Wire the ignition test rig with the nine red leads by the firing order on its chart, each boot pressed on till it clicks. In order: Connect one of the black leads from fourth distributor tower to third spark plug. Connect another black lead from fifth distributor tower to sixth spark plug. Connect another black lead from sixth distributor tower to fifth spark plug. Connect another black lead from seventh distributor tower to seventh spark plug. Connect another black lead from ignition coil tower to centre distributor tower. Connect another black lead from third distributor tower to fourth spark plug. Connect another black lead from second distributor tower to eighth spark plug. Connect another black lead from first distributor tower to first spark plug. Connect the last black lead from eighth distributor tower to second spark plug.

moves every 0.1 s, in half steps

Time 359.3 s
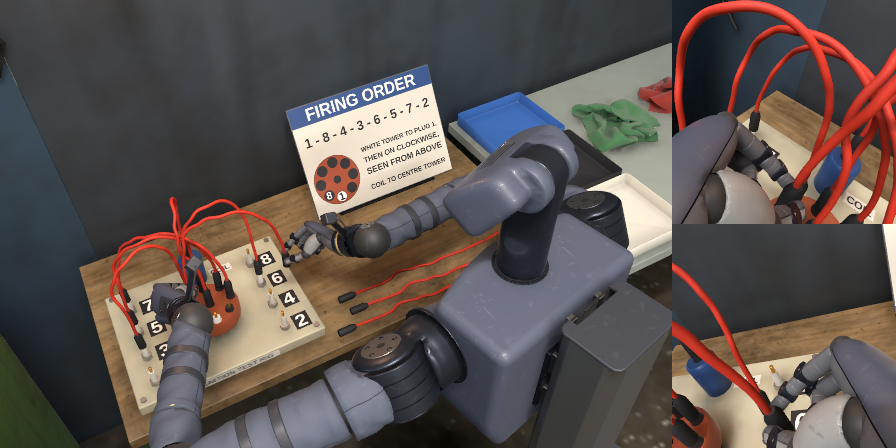C544 R456760496421559483479500598004t515533624i516559625m507545562r489543556l478542551e569734518 L405754473517563576598500478004t516467624i516441626m507454562r489457555l478458550e432714352

R450540467501502503500t507538480i507463478e449528461 L476534511513488499500t506458477i509541475
R468536479501502503500t507541477i509460475e468520472 L486532507508490498500t505460478i509540476
R483530489t506539479i508463477 L496530507t504467484i507534482m500500499
R493520496t504534483i507466481r500501499 L501520503502498501500t503475489i506528487r500499499l500499499
R498510499t503527488i506472487m500501499l500500499 L502508501t502479492i504523491
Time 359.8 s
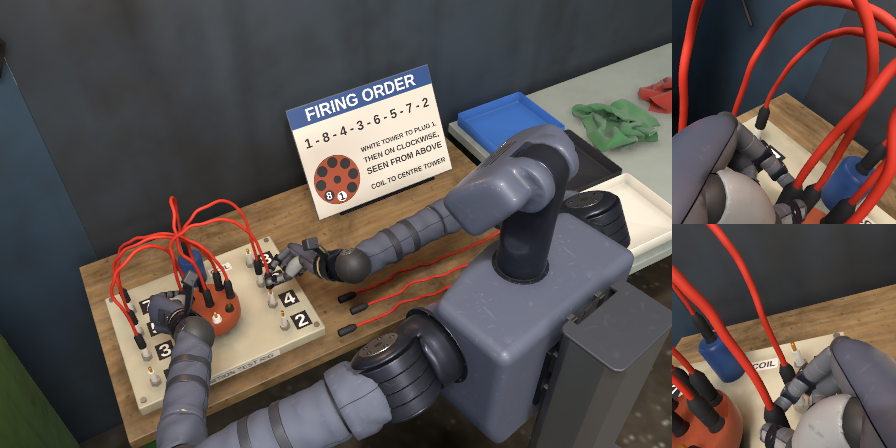C544 R447769491420557484480500598003t518534624i516559625m507545562r490543556l478542551e562739511 L401762475513557581599500484004t516467624i516441626m507454562r490456555l478458550e433720354

Rt501520493i504480492 Li504522491l500500501
Rt501519493 Lm500500501r500501501
Ri503480492m500500501l501500501
hold
hold
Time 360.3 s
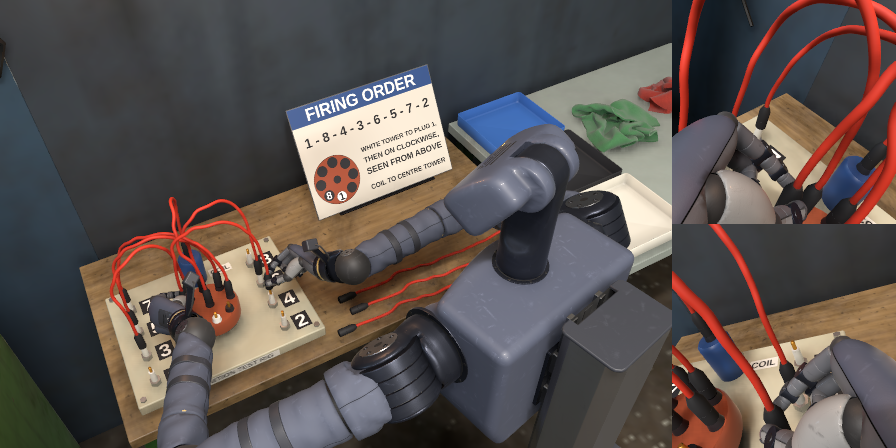C544 R447769491420557484480500598005t518533624i516559625m507546562r490544555l478542550e562739511 L401762475512557581599500484005t516467624i516440626m507455562r490457556l477458551e433720354

L502498501
hold
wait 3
Rt500520493
R500500500503500499500
R498502499508500498500 L501502496
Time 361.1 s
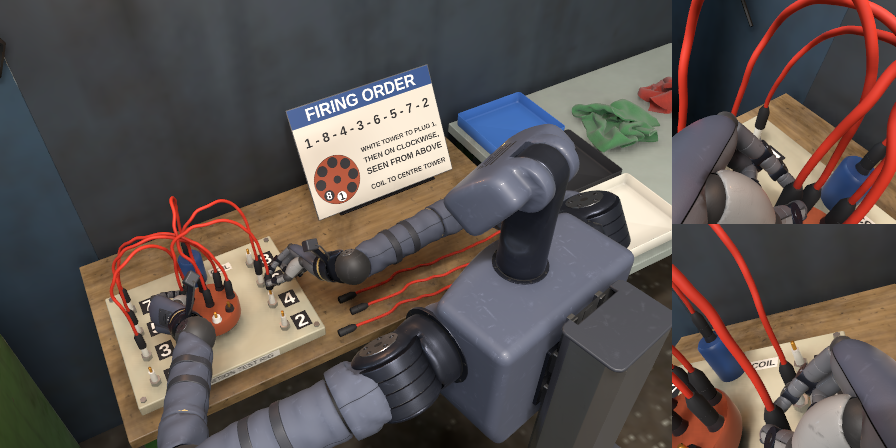C544 R447769491420558484480499598005t517533624i516559625m507546562r490544555l478542551e561739511 L401762475512557581599500484005t516467624i516440626m507455562r490457556l477458551e433720354

R496506499511500498500 L502506494501500503500
R496512499 L501510496
R498516499503500499500 L502514501
R501516498 L502518501
R499516497 L503520499
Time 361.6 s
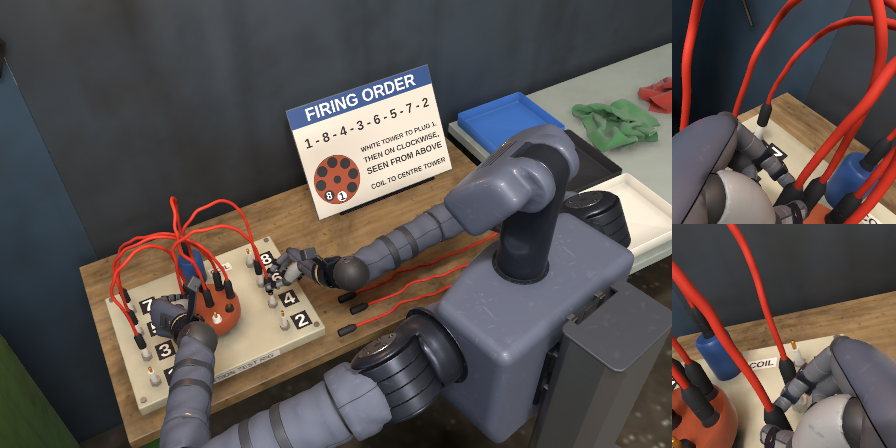C544 R446772491420559487480494598005t517533624i516559625m507546562r490544555l478542551e560740509 L401764474512557581599502484004t516467624i516440626m507455562r490457556l477458551e433722354

R501522496t500522491i504478490 L503526499t502474490i505527488
R499524494t501527489i505474488e496506495 L503528499t503470487i506531485
R498528499t502531486i505470484 L503530499t503466484i507535482e501510506
R497532501t502534484i504466481 L503534499t503462481i508538478e501508506
R497532501t503537481i507462478 L503532502t504459478i509542474e501508506
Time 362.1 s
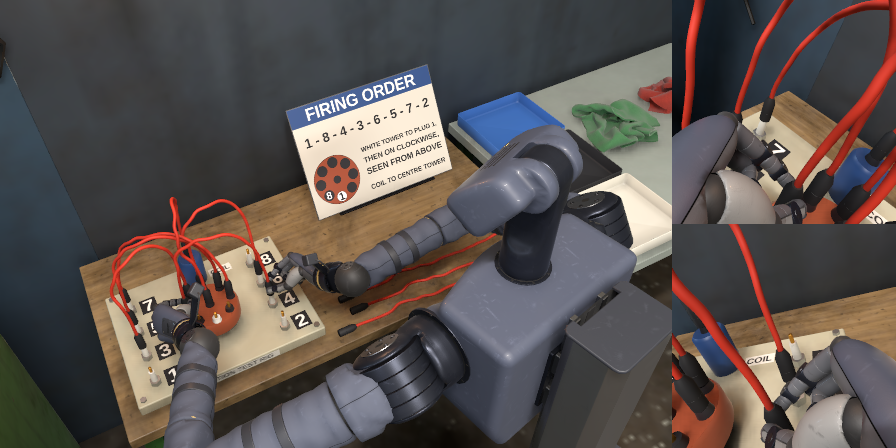C544 R446775491420558488480493598004t517534624i516560625m507546562r490544555l478542551e560742508 L401768474511556582599503485004t517466624i516440626m507455562r490457556l477458551e434724355

R498526496t503540477i509459474 Lt504458476i509543472
R496518495 L503520499
R495510497t503539478 L500512500t504460477
R495504497 L500506500
R495500497 L500502500
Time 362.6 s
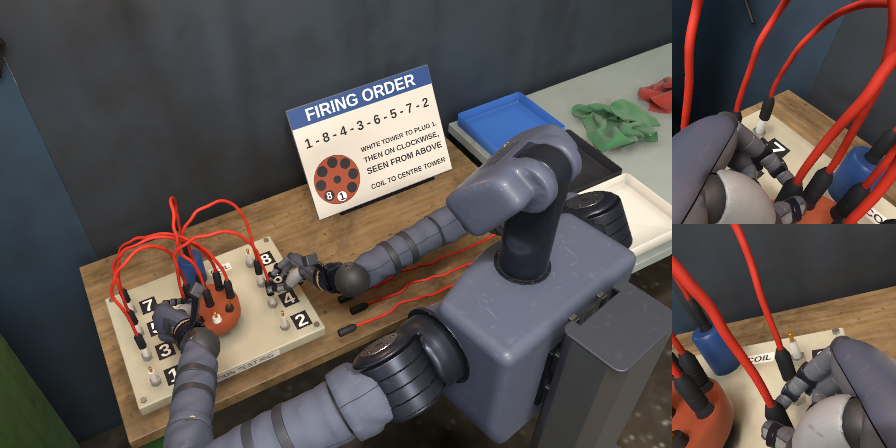C544 R446775490420559488480493598003t517536623i516561625m507546562r490544555l478542551e560742508 L402768474511557582599503485002t517464623i516438626m507454562r490457556l477458551e434723354

hold
hold
Rt505537480i509459476 Lt505462479i509544474
R497502498t502519493i504478492 L501502498t502480492i504524491
R501500498t500499500i500500501 L501502496t500501500i501500500
R512494501t500499500i499502500 L501492488t499501500i497498500
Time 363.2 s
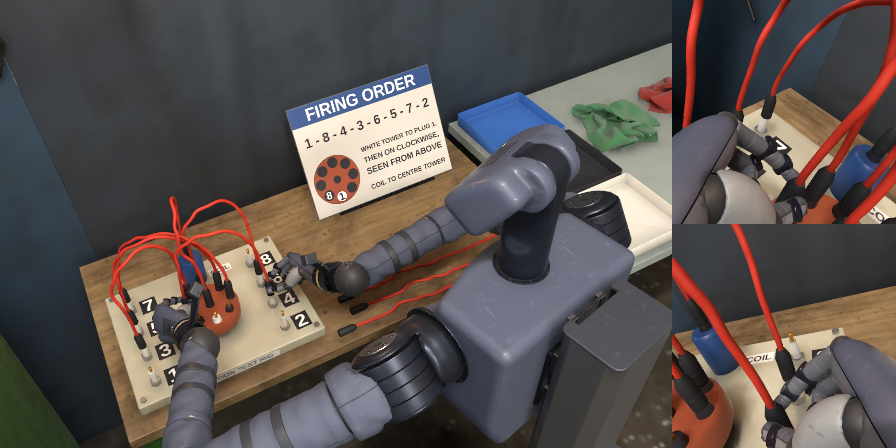C544 R447775490420559488480494598005t517534624i516562626m507546562r490544555l478542551e560742508 L402768473512557581599502485004t518465624i522438627m507454562r490457556l477458551e434723354

R524488507499500497500t500498499i499502499 L499480480497502501500t498502499i494497499
R551482517500498493500t500497500i500503499e540482534 L502466468492504502500t500503500i498498499
R574478525501494491500t500492501i500506500m500498503r500498502l500498502e562472548 L511456462486508503500t500509500i499493499m500501503r500502502l501501502
R589484535502492487500t499493501i500504500m500500504r500499504l500499503e577464554 L522448467478514504500t499508501i499495500m500501506r500501504
R597492542502490479500m500498507r500499504l501498506e586456552 L529446474472518506500i499498500r500503504l501502505
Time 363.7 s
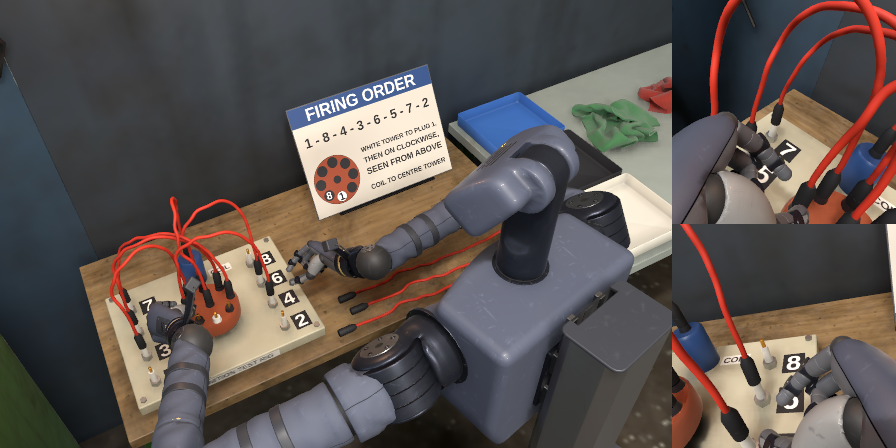C544 R462771495425565485476495597014t517527624i515568625m507544565r490542558l478541552e573737518 L404759465515566574598502479015t516473624i515431626m507456566r490458558l478459552e434712347

R598496548501488477500t499498500i500501500m500499507r501497504l501499503e592452546 L537448484470520506500m500500506r500501505l501503504
R598502548502486475500m500498505r500498504l501498503e593448540 L543454490468520508500m500500503r500500504l501501505
R597506550503486473500m500499503r500498504l501499503e590448531 L551458495467520510500r500500504l500500504
R594506550505486474500m500500502r500500502e585444523 L556460499469520511500m499500502r500500502l500500502
R592504549507486471500r500500502l500500502e580442517 L571462509470522513500r500500502l500500501
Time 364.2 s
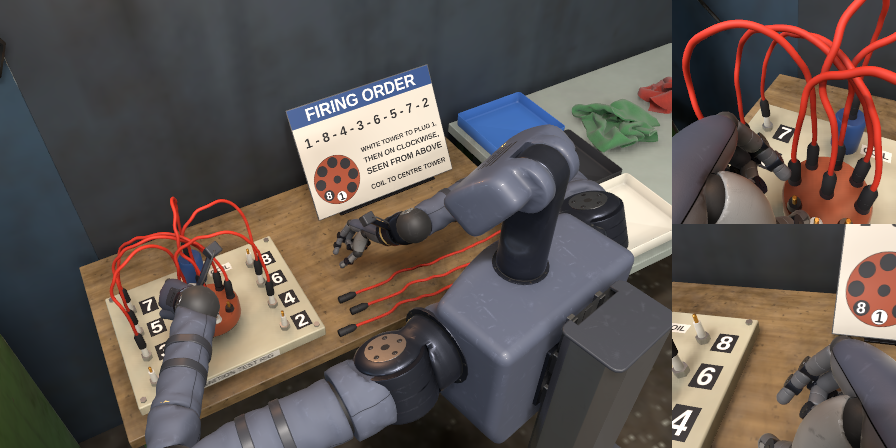C544 R489772508444580480464499593015t516525624i515569625m507542572r490540564l479539558e597723527 L416747462520585549592501461017t516475624i515431626m506456571r490460564l478461559e433706347

R594502546511488469500m500501501r500500502e572440511 L584466518470522513500m500500502
R596504544512490467500m499501501r500500502 L592474528471520514500m500500502
R597508542515490467500 L597480535472520517500
R597510542516490465500 L599484542472520517500e479500615
R597510542516492465500m500500501 L599490546473518518500m500500501e485496627
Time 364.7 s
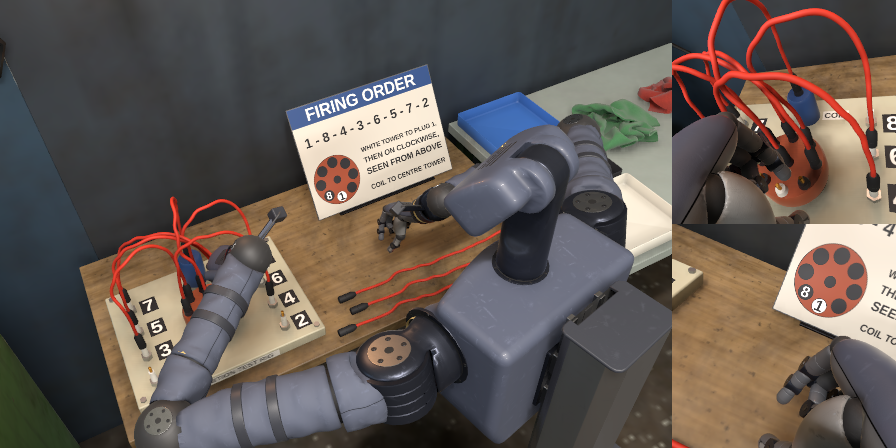C544 R516774521473595487455499589016t516525624i516569625m506543574r490540566l479539559e616710528 L441741468513597520583501444017t516475624i515431626m506456573r490459566l478461559e427706369

R598510541517496468500 L592502549475518519500e496498632
R599510539517498468500 L585518549475518519500e508496633
R600512537517498468500 L579534548475518519500
R601512536515500469500e552482479 L573544546478518519500
R601512536515500469500 L570554546478518522500
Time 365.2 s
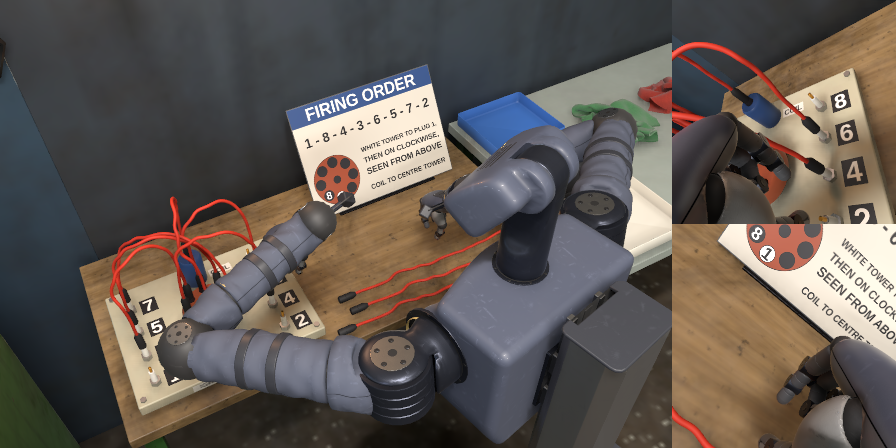C544 R544778532502600502453500588016t516525624i516569625m506543574r490540566l479539559e632704523 L463747480496600497572500430017t516475624i515431626m506456574r490459566l478461559e430706403

R598512536515500469500 L565562543480520523500
R598516536515502469500 L561570543480520523500
R598518536515502469500 L556576542479520524500
R598518536515502469500 L554584538481520526500
R598516536517502471500 L552588534482520527500e566528575
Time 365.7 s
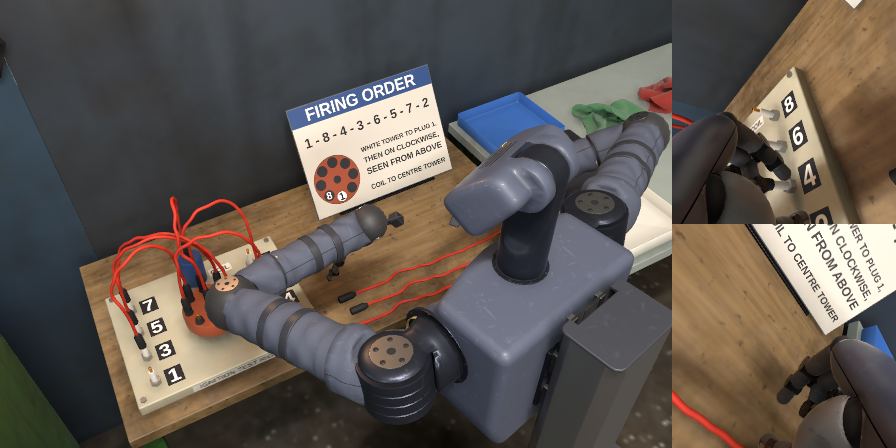C544 R573782543530594516454500589016t516525624i516569625m506543574r490540566l479539559e644703516 L479766491472594480557500418017t516475624i515431626m506456574r490459566l478461559e444713429

R589518535516502472500 L550584533485518526500e568528567
R578522530512502474500 L546576535489516524500e569530558
R562524522510502481500 L535570530491514518500e561530543
R548526515508502484500 L524562521494510513500e547530527
R531524508505500489500 L517548511497506508500e534522518
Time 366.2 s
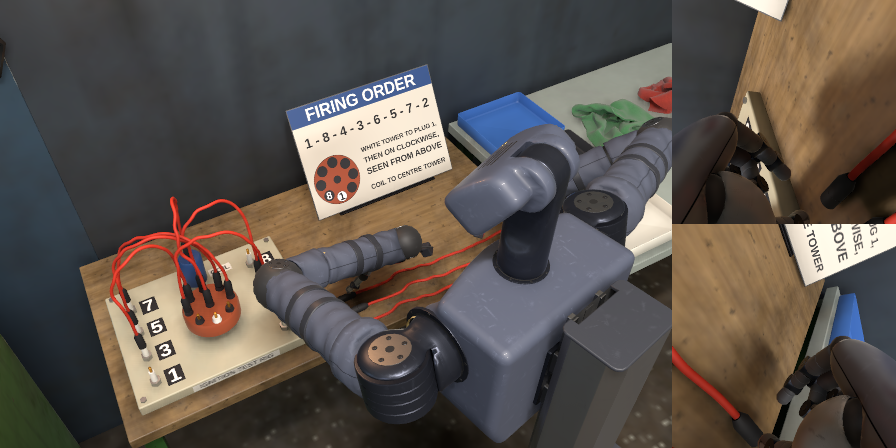C544 R593787550549583525455500589016t516525624i516569625m506543574r490540566l479539559e650704512 L489786499451583475546500411017t516475624i515431626m506456574r490459566l478461559e461721443

R517520504503500495500 L513534506499504504500e522516510
L506516502
R501504498
L498500499500500500500
hold
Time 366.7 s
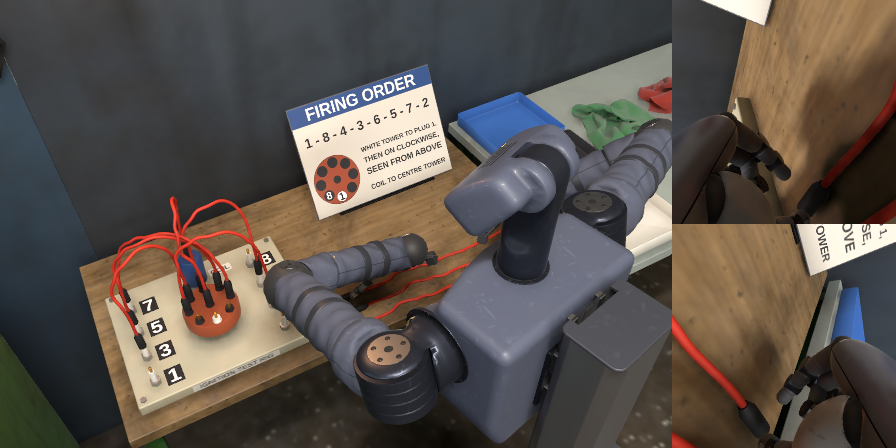C544 R596790551551582526455500589016t516525624i516569625m506543574r490540566l479539559e649705512 L490791500448582475544501410017t516475624i515431626m506456574r490459566l478461559e465723445

hold
R500508500 L501508498
R498516499 L502516497
R499524497 L504524498
R499528497 L506528499
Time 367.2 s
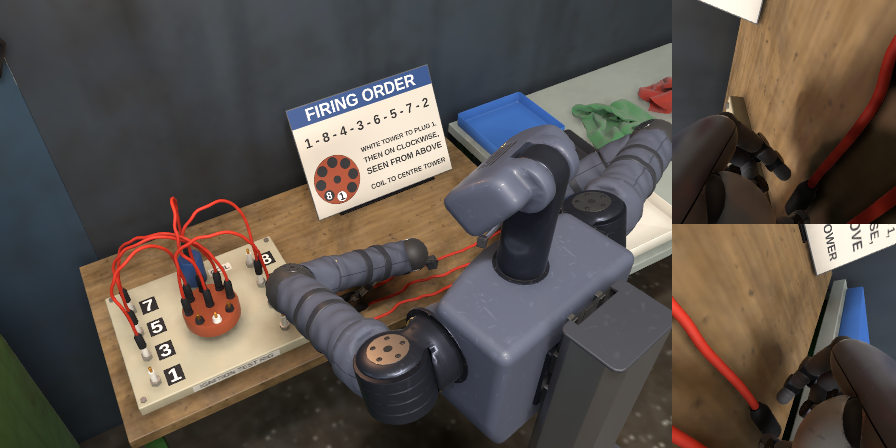C544 R596794551551582526455500589016t516525624i516569625m506543574r490540566l479539559e648706513 L491795500448582475544500410017t516475624i515431626m506456574r490459566l478461559e465725444

R499524497500502500500 L504522498
R498516499 L500514500e503516495
R498508499 Le502514494
hold
Rt500499501
hold
Rt500502501i500496500 Lt500497500i500506499
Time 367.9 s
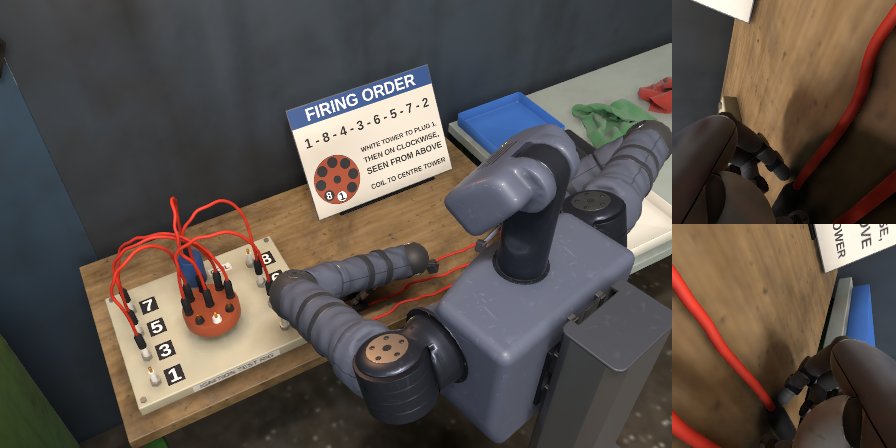C544 R595797550551582526456499590016t515525624i515569625m506543574r490540566l479539559e646707515 L491797500448582475544501410016t515475624i515431626m506456574r490459566l478461559e467728444

Rt500505500i499495500 L499502497t500496500i500506500
Rt501506500i500495500 L501502496t500495500
Rt501506500i500494500 Lt501496500i501505500
Rt501506500i501494500 Lt501496500i501507500
Rt501506500i501493500 Lt501496500i501507500
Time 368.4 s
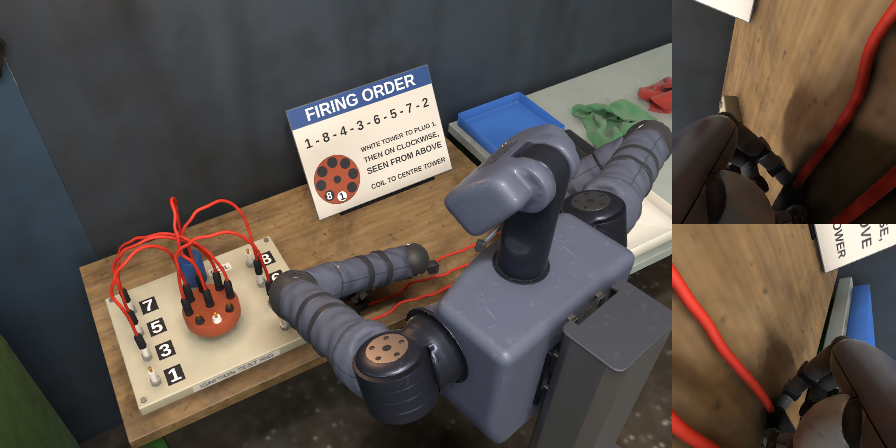C544 R595797550551582526456499590007t514532625i515563626m506543574r490540566l479539559e646707515 L491797499448582475544501410008t515469624i515437626m506456574r490459566l478461559e466728443

Lt500496500i501508499
R501500498t502517494i503482493m500500498r500501499l500501499 L501500498t501492498i502512496
R498490499497500505500t504533484i506467483m500500497r500500497l501501498 L499488497502500494500t503475490i505528487m500500497r500500498l501500498
R493474500493498510500t506538479i508463478m500500497l501500497 L495470497505498489500t506461479i509539476r500500497
R477452506492496516500t504532485i505471485m500500497r500500497l501500497 L486442493509494482500t504465483i506533482m500500497r500500497l501500497
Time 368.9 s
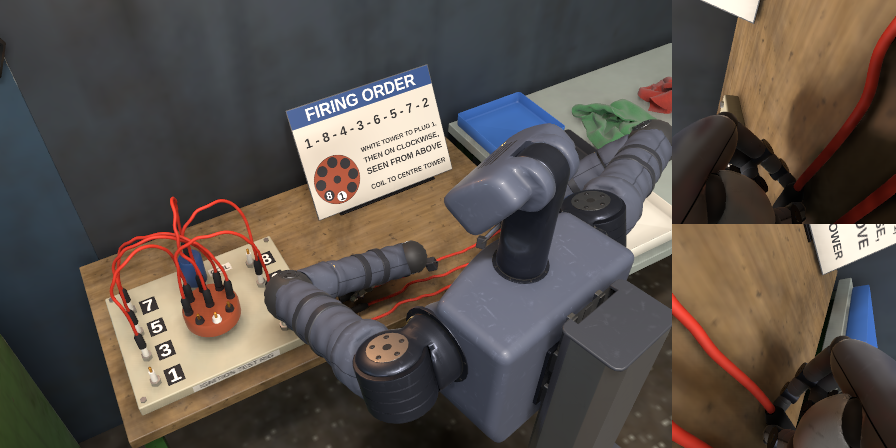C544 R595795550548584524455500589003t514534624i516560625m506544572r490540564l479539557e648706513 L491794499452584476545501411004t515467624i517441625m506456572r490459564l479461558e463727442

R460436507490496522500t503523491i503478491m500500497r500500497 L477422487512492479500t503473489i504526488m500500497r500500497e441462470
R442428505487494527500t503521492i503480492m500500497r500500497l500500498 L464410481514488476500t503478491i504522490m500500497r500500497l501500498e431456459
R427426502483494529500m500500497r500500497l500500498 L452408478515484474500t504473489i505527488m500500497r500500497l500500498e427460444
R419432499483494529500m500500497r500500497l500500498 L444414472515482474500t505469486i506530485m500500497l500500498e431466435
R416442497483494529500 L440424467515482474500t505465483i507534482m500500497r500499497l500500498
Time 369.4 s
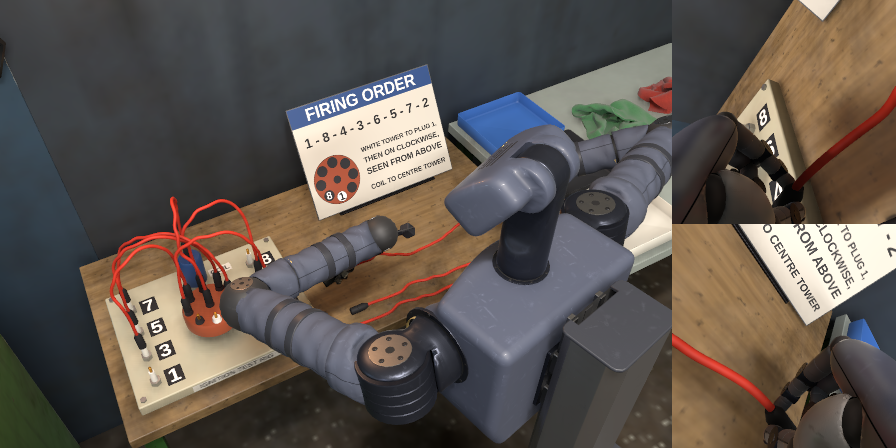C544 R577777551525596514451500587003t514534624i515560626m506544567r490540559l479540554e652701510 L481772494474595484555501417004t515467624i516441626m506456568r490460560l479461554e445717429

R411454494483494529500m500500497r500501498l500501498 L441436463515482477500t506461480i508537478m500500497l500499498
R406462490483494529500e467490528 L439446462516482479500t506458476i509541474m500500497r500499498
R400468489483494529500e458488534 L439458462516482479500m500500497r500499498l500499499
R395472485483496529500m500501498r499501499l500501499 L442466461516482479500t505465482i507536480m500499498l500499498
R395476481483496529500 L443472460517484482500t505473488i506530485m500499498r500499498
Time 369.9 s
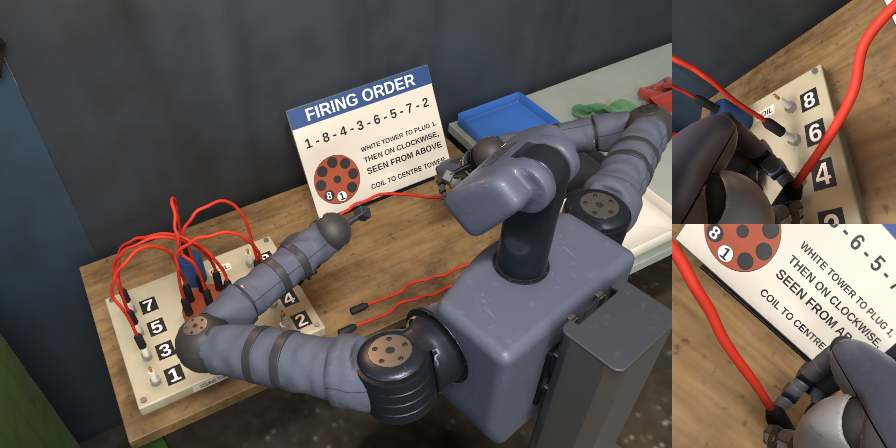C544 R550767547498600499446500584004t515534624i515560626m506544564r490541557l479541551e643699517 L466758484497600498569501428003t514466623i516440626m506455563r490458556l478459551e432714406

R400478477483496529500t503523491i504477490r499501499 L443474460517484482500t504481493i504522491m500499498
R401482473481498528500r500502499 L444478458518484483500i503521491m500500499r499499499l500499499
R397484470481498528500t503520492i501480491e442502529 L446482459517482485500r499499500l500499500e485492406
R398484473482498527500t506518494i496482492e439502527 L442486464517482485500e490486410
R398486476482498527500t511521492i498478489e441510523 L442490469520484484500
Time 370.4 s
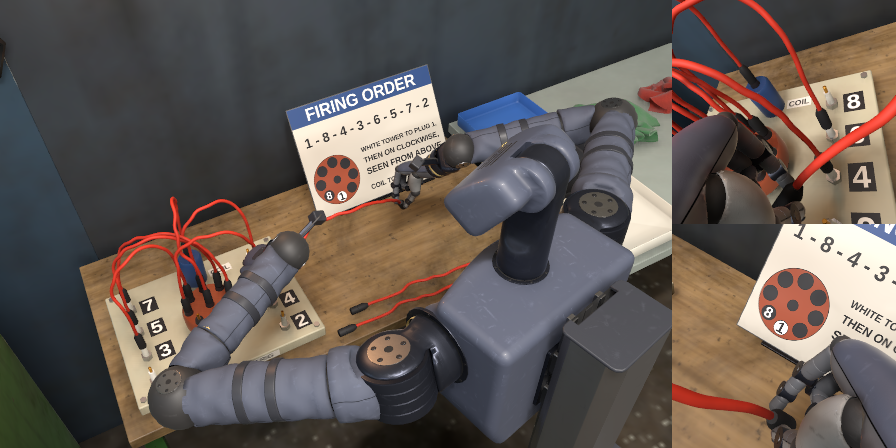C544 R521762540473594481444500583000t509536623i518558625m506545563r490543556l478541551e627700525 L451752474511598515580501439005t515467624i515441626m507455561r490457555l478458550e427712380

R398488476482498527500t512522492i502479491l500501500e441516521 L444492468520484484500
R398490476485500526500t509525490e433522518 L447492467520482487500
R398488476485500526500t506524490m500500499e435522515 L449492469520482487500
R400486474485500523500i500477489 L451492470522482488500
R398484476486502522500t507527488i500472486 L447490475522480488500
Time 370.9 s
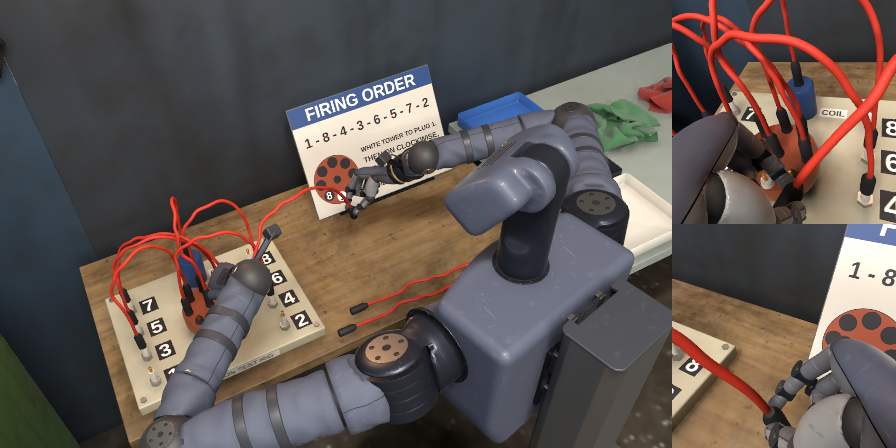C544 R492758532452581467443500582000t514537624i519559625m506545562r490543556l478542551e609705530 L437750466519591536588500453005t516467624i516441625m507455561r490457555l478458551e429709358

R395484478488504521500t508526488i502473486 L445488478524480489500
R393486480490504519500t506527487i504473487e416526500 L443492484524478489500
R393484480489504517500t504532484i506470484m500500501 L443498488525478491500
R395484481490504515500t501535481i507467481 L441506492524478492500
R397488482493504514500t500538479i508463478 L440510493526478493500
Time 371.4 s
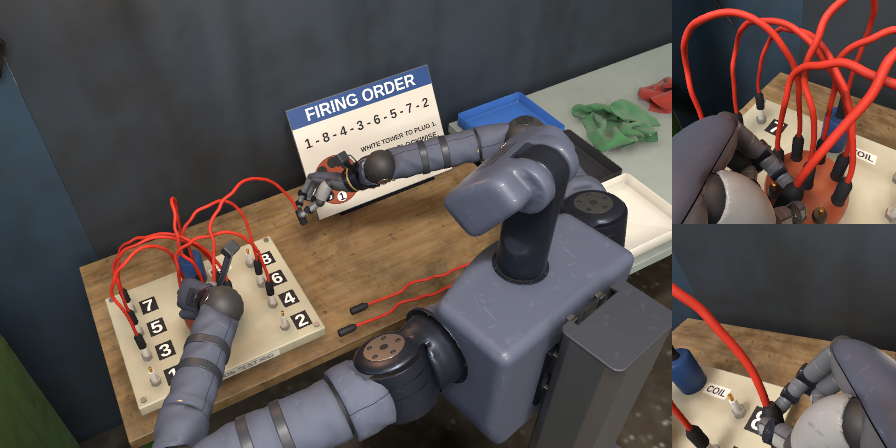C544 R462753526439568460445500584000t522537623i516558625m506545562r490543556l478542551e585712529 L421748463517579560596500472005t516467624i516441626m507455561r490457555l478458551e433708347

R397498482493504514500t500539478i509462476e411528475 L443518498528476494500
R398512483494504513500t499538478e408528468 L449524505527476496500
R410534491495504511500t498537478i509461475 L463532512524480497500t502477491i504523490m500500501
R426550499497502508500 L479536517521482497500t502479493i504520492
R446554502497502505500t496536479i509460474 L492536516517486499500i502521492
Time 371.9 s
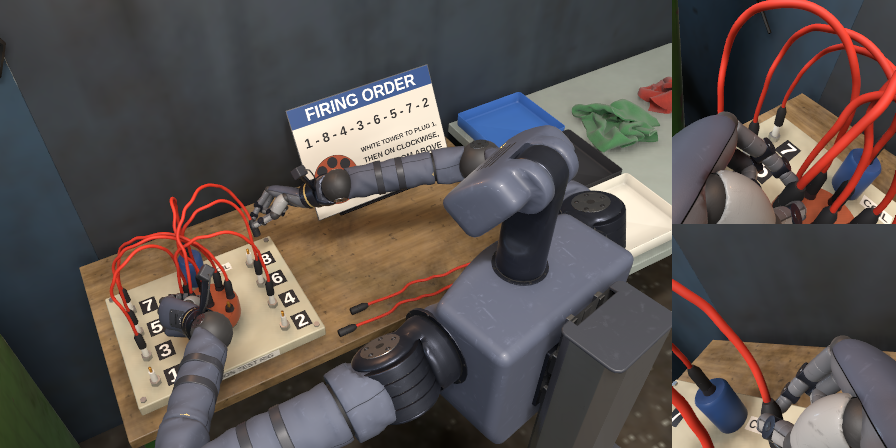C544 R436759523431559457447500585000t524539623i516560625m506545563r490543556l478542551e562720520 L409755466506562578600500492004t515467624i520441626m506455562r490457555l478458551e434713347

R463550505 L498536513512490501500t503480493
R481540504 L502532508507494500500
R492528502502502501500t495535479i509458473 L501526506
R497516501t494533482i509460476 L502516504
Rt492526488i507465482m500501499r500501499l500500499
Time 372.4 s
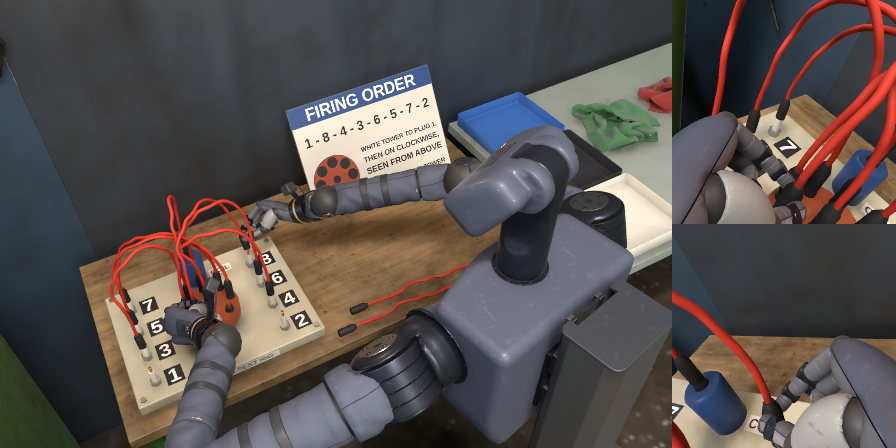C544 R431768523430558458448500585000t522539623i515561625m506545563r490543556l478542551e555725515 L408762468503557582600500496005t516467624i515441626m507455562r490457555l478458551e434718350

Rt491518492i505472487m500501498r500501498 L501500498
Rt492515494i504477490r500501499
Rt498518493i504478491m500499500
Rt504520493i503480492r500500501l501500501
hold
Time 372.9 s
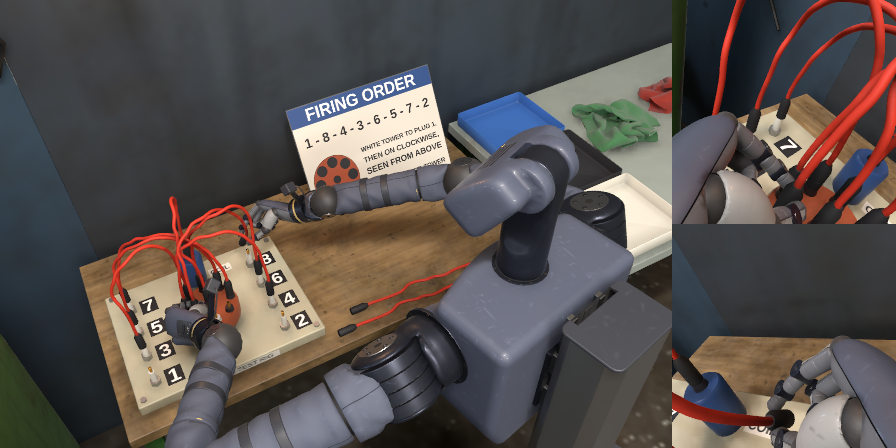C544 R431768523430558458448500586001t507535623i521558625m506545562r490544555l478542550e555725515 L408762468503557582600500497005t516467624i515441626m507455562r490457555l478458551e434718350

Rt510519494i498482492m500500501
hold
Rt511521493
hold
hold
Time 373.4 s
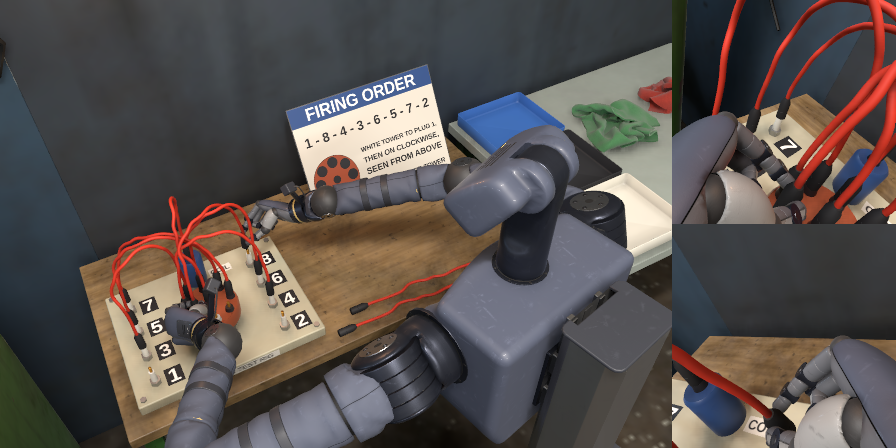C544 R431768523430558458448500586004t512533624i516559625m506545562r490544556l478542551e555725515 L408762468503557582600500497005t516467624i516441626m507455562r490457555l478458551e434718350

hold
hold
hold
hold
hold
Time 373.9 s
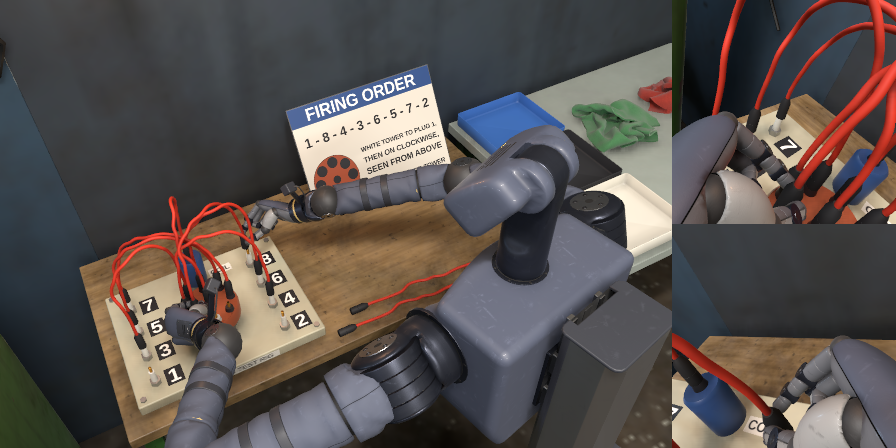C544 R431768523430558458448500586004t514533624i516559625m506545562r490544556l478542551e555725515 L408762468503557582600500497005t516467624i516441626m507455562r490457555l478458551e434718350

hold
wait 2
R501506503495500497500 L497500501503500502500
R501510506489500495500e486470503 L497502501505500503500
R501512506 L500508500503500502500
R501516503 L500514500
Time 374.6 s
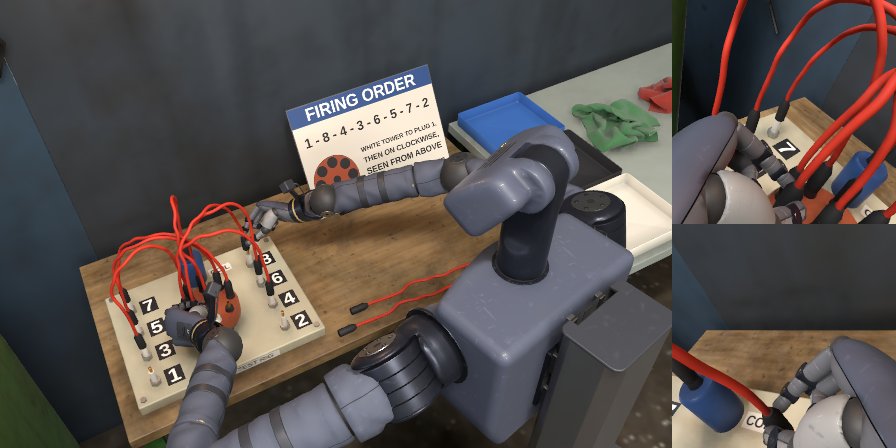C544 R431770524431557455448505585004t514533624i516559625m506545562r490544556l478542551e554722515 L408763468502555583600502497005t516467624i516441626m507455562r490457555l478458551e434719350

R502520501 L503516502e498502506
R500520500 L505518503
R500522500 L503520502
R498526499t504526489i504477489 L504526501500500500500t502477491i504523490
R498530499t505531487i505473487 L502530501t502473488i505527487
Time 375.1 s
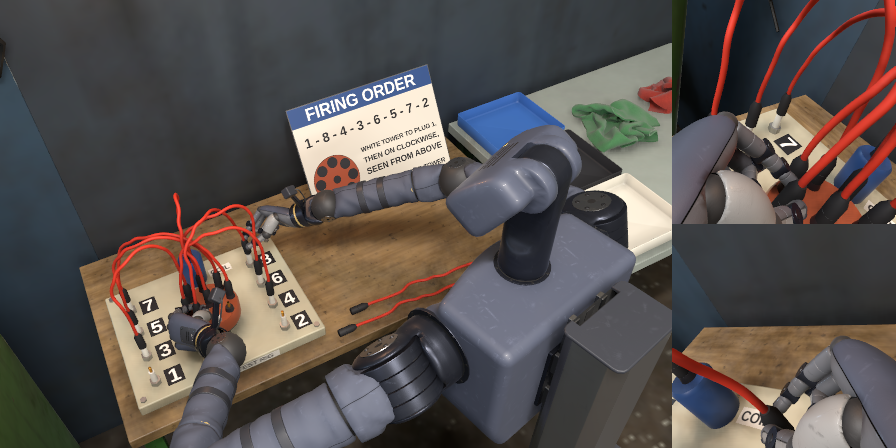C544 R431774524430556455448504585004t517533624i516559625m506545562r490544556l478542551e552724513 L409767468501554584600503497004t518467624i521440626m507455562r490457555l478458551e434721351

R499534497t504534484i506469484 L501534503t502470486i504532484
R499536497t503538481i507466481 L499532504t501466483i502536480
R497534498t504541477i508463477 Lt502464481i506540476
R498522496t504542476i508461476 L501524503t503461478i508543472
R496514495 L501516503
